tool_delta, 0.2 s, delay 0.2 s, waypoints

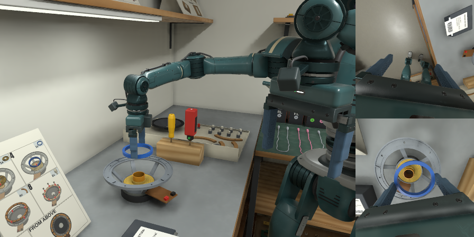R -123 367 833, 0 100 0, 9 0 100, 98. L 201 188 412, 0 100 0, -55 0 83, 110. Base. Camera 524, 1 30 95, 100 -2 0

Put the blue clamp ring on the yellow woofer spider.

R495478548501500502490 L500500500 B500500500
